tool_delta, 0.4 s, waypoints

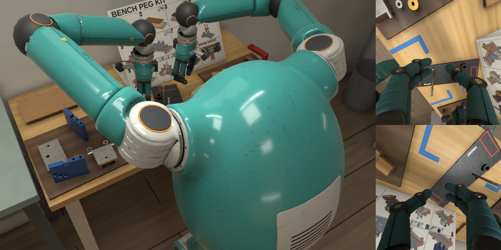R 16 812 929, 0 100 0, -51 0 -86, 26, tips 0 -22 145, 12 21 146, -12 22 146. L -114 811 831, -3 100 0, -6 -1 100, 27, tips 0 23 146, 12 -21 147, -12 -21 147. Base. Camera 934, 2 75 66, 100 -3 0

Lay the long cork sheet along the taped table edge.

R480456530500500408500t500500500i500500500m500500500 L469463539501499410499t500500499i500500500m500500500 B500500500
